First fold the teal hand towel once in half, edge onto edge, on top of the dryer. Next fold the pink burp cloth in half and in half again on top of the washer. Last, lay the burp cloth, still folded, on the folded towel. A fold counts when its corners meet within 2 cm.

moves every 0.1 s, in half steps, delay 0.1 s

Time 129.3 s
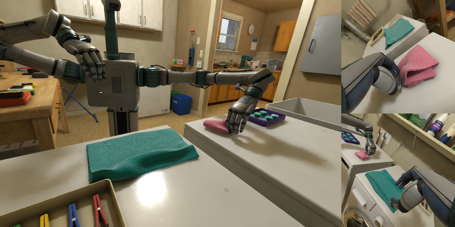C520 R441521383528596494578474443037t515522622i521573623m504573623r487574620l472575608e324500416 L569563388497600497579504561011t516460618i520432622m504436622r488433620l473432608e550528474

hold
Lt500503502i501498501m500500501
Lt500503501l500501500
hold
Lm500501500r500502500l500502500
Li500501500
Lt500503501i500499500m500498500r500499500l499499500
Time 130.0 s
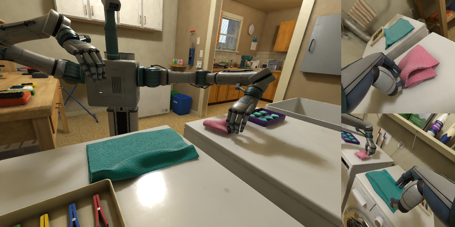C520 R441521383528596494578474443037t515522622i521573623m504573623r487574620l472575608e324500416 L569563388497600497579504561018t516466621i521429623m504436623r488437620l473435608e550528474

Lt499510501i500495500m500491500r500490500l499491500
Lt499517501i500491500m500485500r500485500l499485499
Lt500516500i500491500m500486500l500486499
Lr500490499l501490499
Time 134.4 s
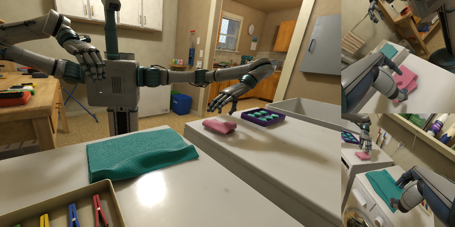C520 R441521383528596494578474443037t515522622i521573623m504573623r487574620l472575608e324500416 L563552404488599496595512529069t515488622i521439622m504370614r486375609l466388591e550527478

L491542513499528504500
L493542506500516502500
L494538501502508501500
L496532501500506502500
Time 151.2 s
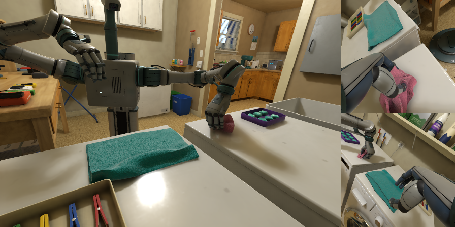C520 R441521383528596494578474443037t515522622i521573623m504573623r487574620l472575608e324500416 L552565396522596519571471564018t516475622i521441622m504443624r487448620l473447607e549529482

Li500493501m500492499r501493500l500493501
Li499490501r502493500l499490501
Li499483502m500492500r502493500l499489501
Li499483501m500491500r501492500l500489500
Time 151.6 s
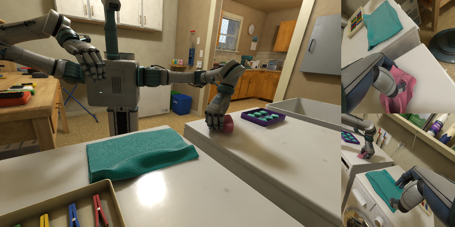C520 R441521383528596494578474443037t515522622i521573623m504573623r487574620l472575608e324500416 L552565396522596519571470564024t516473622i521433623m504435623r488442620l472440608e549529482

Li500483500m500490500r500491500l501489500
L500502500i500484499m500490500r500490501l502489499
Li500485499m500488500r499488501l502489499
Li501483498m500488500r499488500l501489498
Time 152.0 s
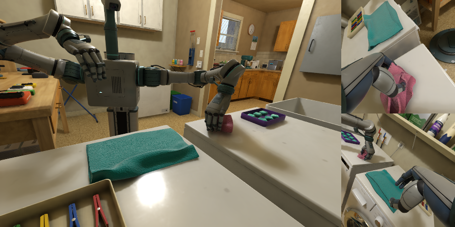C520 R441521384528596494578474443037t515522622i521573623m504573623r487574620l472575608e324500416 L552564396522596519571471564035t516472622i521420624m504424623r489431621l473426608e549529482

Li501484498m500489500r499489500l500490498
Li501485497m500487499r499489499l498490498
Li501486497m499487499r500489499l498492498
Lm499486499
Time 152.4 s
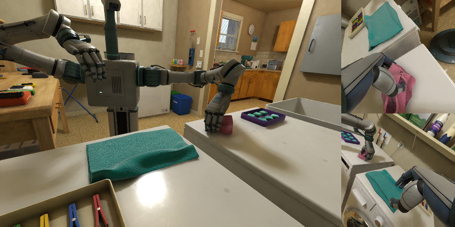C520 R441521384528596494578474443037t515522622i521573623m504573623r487574620l472575608e324500416 L552564396522596519571471564046t516472622i521408622m504414623r488416620l473414605e549529482

Li500495499m499485499r500496499
Li500504501
L500508498502500500500
L502506500498500507500i500504501m500501502
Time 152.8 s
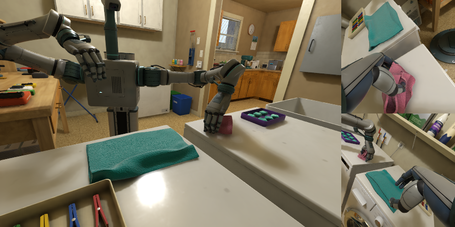C520 R441521384528596494578474443037t515522622i521573623m504573623r487574620l472575608e324500416 L552564396522596518571472564050t515472622i522404621m504410622r488411619l472410604e549529482

L504502501493500512500m500503503
L513502509493498512500m500506503
L523502517496496507500m500506502
L528500522499494504500m500503499
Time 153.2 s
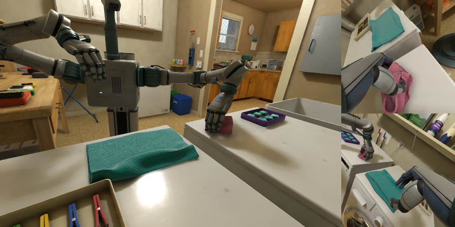C520 R441521383528596494578474443037t515522622i521573623m504573623r487574620l472575608e324500416 L553564398514598514573480566047t516471622i522406622m504413625r488411619l472410604e548530484

L531500525499492502500m500499498
L536500528500492500500m500497498
L536500530500492500500m500497499
L534500529500492500500
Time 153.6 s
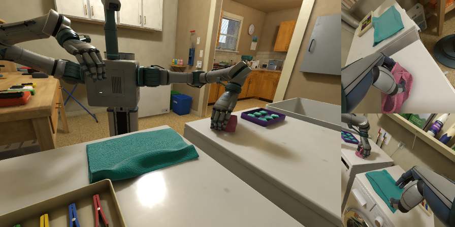C520 R441521383528596494578474443037t515522622i521573623m504573623r487574620l472575608e324500416 L560564403512598514569482570046t516470622i522406622m504413623r488411619l472410604e547531489

L533500527500492498500
L531500525500492498500
L526500522500494500500
L518500514500496500500
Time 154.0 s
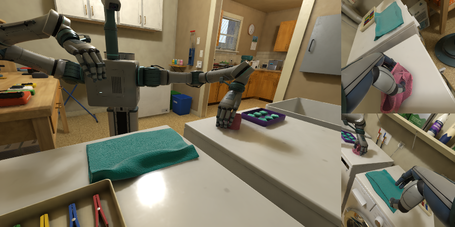C520 R441521383528596494578474443037t515522622i521573623m504573623r487574620l472575608e324500416 L567564409512598514565482574047t516471622i522406622m504412623r488411619l472410604e545531493

L508500506
hold
hold
L500494500493498506500
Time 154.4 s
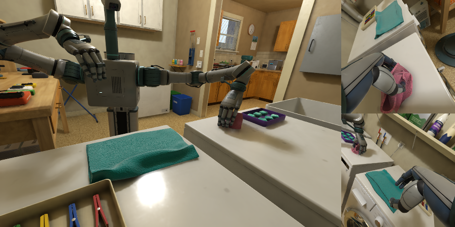C520 R441521383528596494578474443037t515522622i521573623m504573623r487574620l472575608e324500416 L569564411512598514564482575047t516471622i522406622m504412623r488411619l472410604e545531494

L500488500485496514500
L501484498481494515500
L501484496483494515500
L498484490483494515500
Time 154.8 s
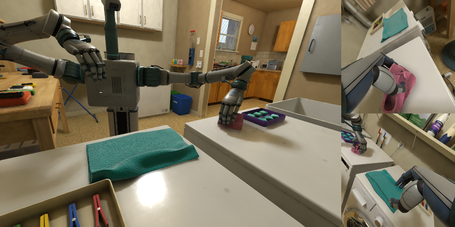C520 R441521383528596494578474443037t515522622i521573623m504573623r487574620l472575608e324500416 L568562410504600505563493578047t516471622i522406622m504412623r488411619l472410604e544533495

L494484485483492515500
L492484477483492513500
L491488473484492510500
L486492470486492510500
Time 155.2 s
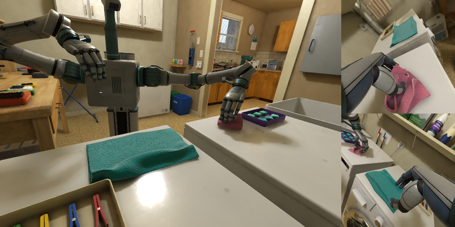C520 R441521383528596494578474443037t515522622i521573623m504573623r487574620l472575608e324500416 L567558406493599491558512581047t516471622i522406622m504412623r488411619l472410604e543535497

L484498471488494509500
L484500471488496509500
L487502472489496507500
L492502484
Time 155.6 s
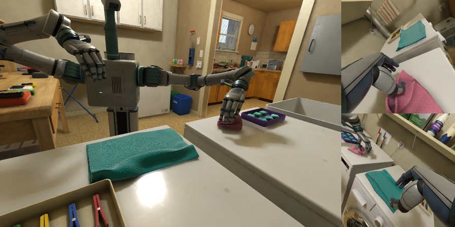C520 R441521383528596494578474443037t515522622i521573623m504573623r487574620l472575608e324500416 L564557399487597481553523582047t516471622i522406622m504412623r488411619l472410604e543537496

hold
hold
hold
hold
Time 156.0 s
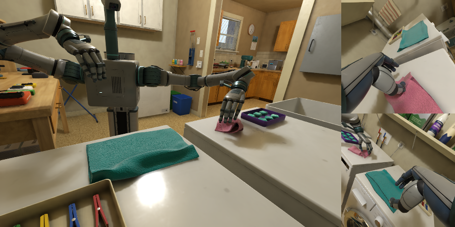C520 R441521383528596494578474443037t515522622i521573623m504573623r487574620l472575608e324500416 L563558398487597480552524582047t516471622i522406622m504412623r488411619l472410604e543537496

L495500489497500503500
L489502482493498504500
L493502487
hold
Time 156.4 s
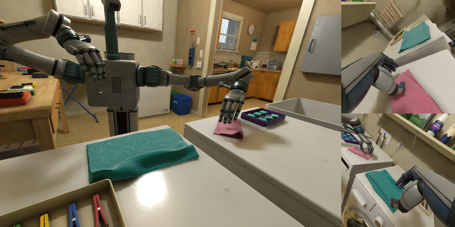C520 R441521383528596494578474443037t515522622i521573623m504573623r487574620l472575608e324500416 L562558395485596477552527581047t516471622i522406622m504412623r488411619l472410604e543538496

hold
L500500500
Li499506501m500507500r500508500l500505502
Li500516502m500511501r499514501l500508502
Li500516502m500510501r499513501
Li500515501m500510501r500512500
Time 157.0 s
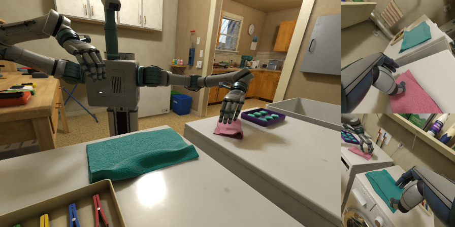C520 R441521383528596494578474443037t515522622i521573623m504573623r487574620l472575608e324500416 L562558395485596477551528581044t516471622i521409622m504415623r488415619l472413605e543538496

Li500516499m500511499r501509499l501502501
Lm500512499l501502501
Ll501501500
Ll500499500
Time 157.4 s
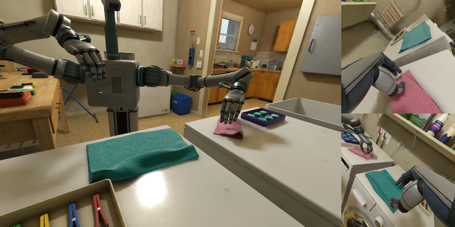C520 R441521383528596494578474443037t515522622i521573623m504573623r487574620l472575608e324500416 L562558395485596477551528581024t516471622i521433623m504431623r488430619l473419607e543538496

Lr500501500
hold
hold
L498494492507476496500
L494490485513450493500
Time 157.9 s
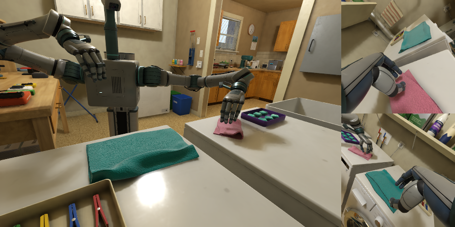C520 R441521383528596494578474443037t515522622i521573623m504573623r487574620l472575608e324500416 L562558395486596477549527583021t516471622i521435623m504435623r488432619l473418606e543538496

L492490485512442491500
L492492485510440491500
L494494485509440494500
L492496485507438494500
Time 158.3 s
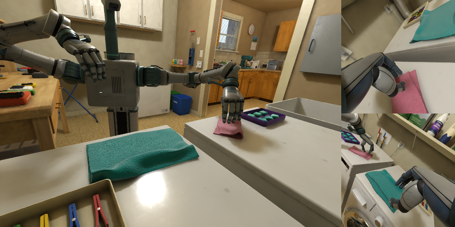C520 R441521383528596494578474443037t515522622i521573623m504573623r487574620l472575608e324500416 L561556392499599483516517597021t516471622i521435623m504435623r488432619l473418606e541534501

L491500488503438497500
L489502488500438498500
L489504488500438498500
L489506488501438498500
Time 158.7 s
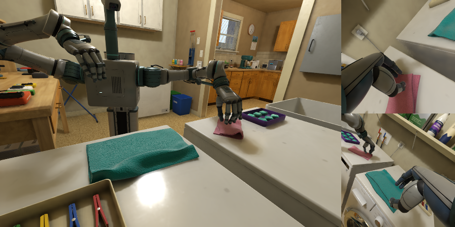C520 R441521383528596494578474443037t515522622i521573623m504573623r487574620l472575608e324500416 L560555389507599488471513595021t516471622i521435623m504435623r488432619l473418606e540527503

L489508488501438498500
L489508488500438498500
L490512492500438498500
L492518494502440500500
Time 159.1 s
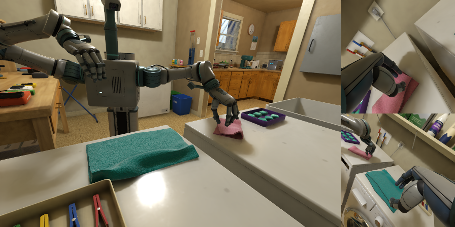C520 R441521383528596494578474443037t515522622i521573623m504573623r487574620l472575608e324500416 L558557387513599494427514567021t516471622i521435623m504435623r488432619l473418606e544521495

L497526495502454500500
L499534496502470500500
L500532500502486500500
L498526500
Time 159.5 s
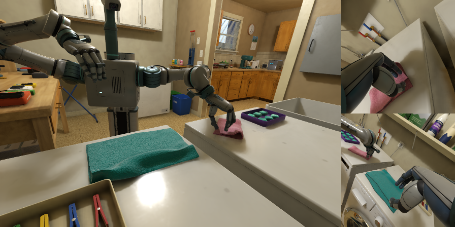C520 R441521383528596494578474443037t515522622i521573623m504573623r487574620l472575608e324500416 L557563386515599498411514543021t516471622i521435623m504435623r488432619l473418606e548521484

L498514500
L498506500500500500500
hold
L500502500
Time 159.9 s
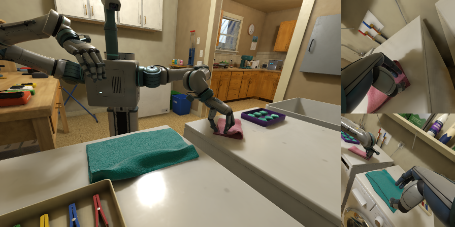C520 R441521383528596494578474443037t515522622i521573623m504573623r487574620l472575608e324500416 L557565386515599499411514542021t515470622i521435623m504435623r488432619l473418606e548521483

Li500507499m500506500r500507500
Li500515496m500514495r499508500
Li499515495m501514494r499509500
Li499512496m501514493r500510499
Lm501509496r501509498
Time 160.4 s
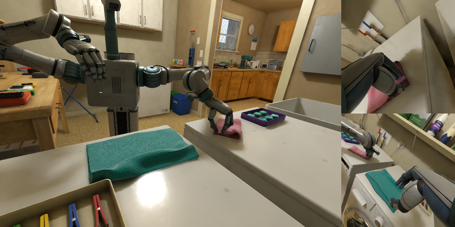C520 R441521383528596494578474443037t515522622i521573623m504573623r487574620l472575608e324500416 L557565386515599499411514542010t515471622i521447620m504446620r487440619l472418606e548521483

hold
hold
hold
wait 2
L498500500493500489500
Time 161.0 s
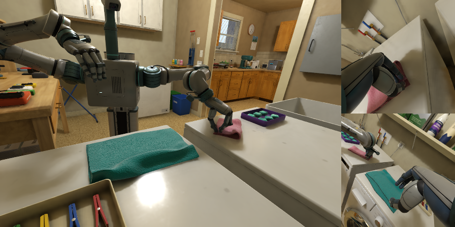C520 R441521383528596494578474443037t515522622i521573623m504573623r487574620l472575608e324500416 L557565386515599499411514543002t515470622i521453618m505455616r488448617l472418606e548521483

L494500501488500478500
L493498504487500474500
L495500503487500474500
L498500500492500484500
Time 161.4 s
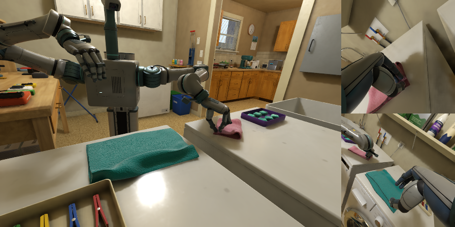C520 R441521383528596494578474443037t515522622i521573623m504573623r487574620l472575608e324500416 L556565386525597494413525542002t515470622i520453618m505455616r488448617l472418606e548521484

hold
L500502500
hold
hold
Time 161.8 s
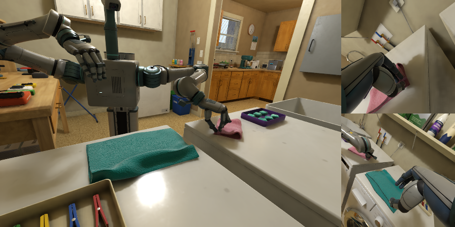C520 R441521383528596494578474443037t515522622i521573623m504573623r487574620l472575608e324500416 L556564386534593490416535540001t515470621i520453618m505455616r488448617l472418606e548521484

hold
L500502500
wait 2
Li500484505m499487506r500491501
Li500488504m499488505
Li500490502m499488504r500491501
Li500493501m500489503r500489501
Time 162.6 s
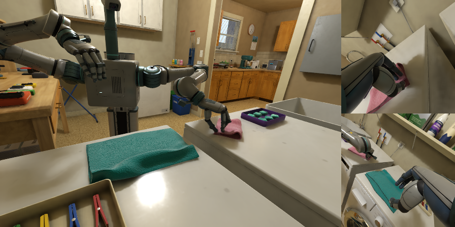C520 R441521383528596494578474443037t515522622i521573623m504573623r487574620l472575608e324500416 L556564386534593490416535540012t515470621i521441622m504444620r488441618l472418606e548521484

Li500491501m500488502r500489501
Li500490502r500490501
Li500494501
hold
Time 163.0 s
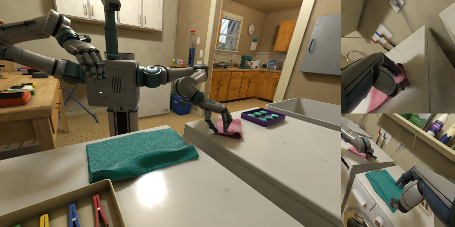C520 R441521383528596494578474443037t515522622i521573623m504573623r487574620l472575608e324500416 L556564386534593490416535540023t515470621i521431623m504432623r488429619l472418606e548521484

Li500498500
Li500500499
hold
hold
L504504499502500508500
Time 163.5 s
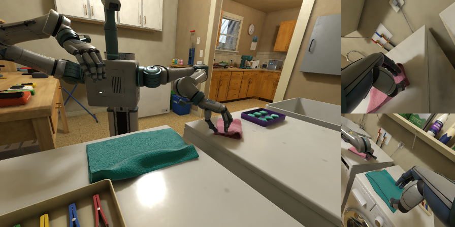C520 R441521383528596494578474443037t515522622i521573623m504573623r487574620l472575608e324500416 L556564386534593490416535540024t515470621i521430623m504431623r488427620l472418606e548521484

L506504499506500517500
L506504499508500523500
L506506499508500525500
L508506498508500523500
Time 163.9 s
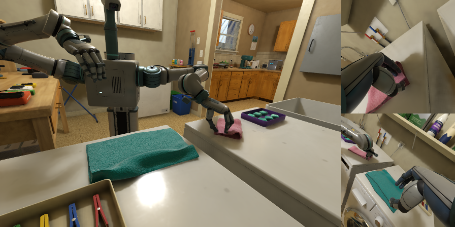C520 R441521383528596494578474443037t515522622i521573623m504573623r487574620l472575608e324500416 L556565386524597493412524541023t515469621i521430622m504431623r488427620l472418606e548521484

L505506497507500521500
L504504499505500513500
L502504500
hold
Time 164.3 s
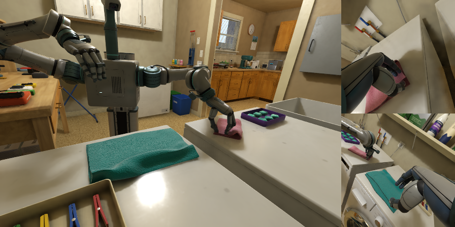C520 R441521383528596494578474443037t515522622i521573623m504573623r487574620l472575608e324500416 L557565386509600497410509542024t516469621i521431622m504432622r488427620l472418606e548522484

hold
Li501507500m500508501r499508501
hold
Li501507499m500508500r499508500
Li500508499m500511498r500509499
Li500508499m500511497
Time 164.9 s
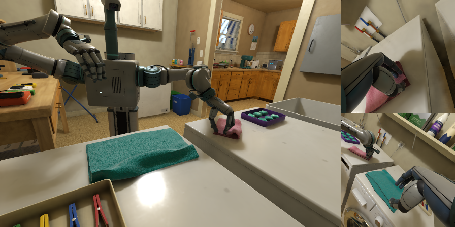C520 R441521383528596494578474443037t515522622i521573623m504573623r487574620l472575608e324500416 L557565386509600497410510542019t516471622i522437622m504437623r487435620l472418606e548522484

Li499507499
Li499507498
hold
hold
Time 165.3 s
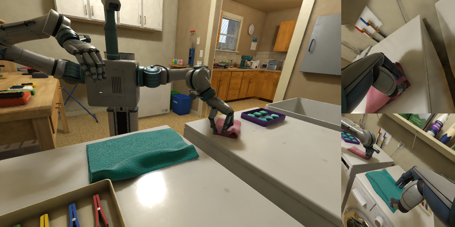C520 R441521383528596494578474443037t515522622i521573623m504573623r487574620l472575608e324500416 L557565386509600497410509542014t515473622i521444621m504444622r487441620l472418606e548522484

L504494499505498511500
L508482498508496523500
L516472496511498526500
L519468495510500524500
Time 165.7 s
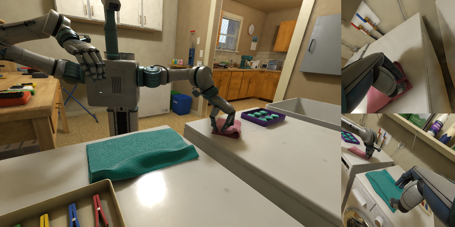C520 R441521383528596494578474443037t515522622i521573623m504573623r487574620l472575608e324500416 L557563386501600500409500541010t516472622i521448620m504447621r487442619l472418606e548522483

L529470491510500522500
L534482487509500520500
L537496484508500516500
L535502485507500511500
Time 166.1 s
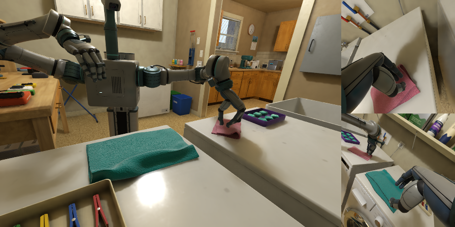C520 R441521383528596494578474443037t515522622i521573623m504573623r487574620l472575608e324500416 L561558385485599506410484541009t516472622i521448620m504448621r487442619l472418606e550523477

L521504493
hold
hold
L483516506500500500500
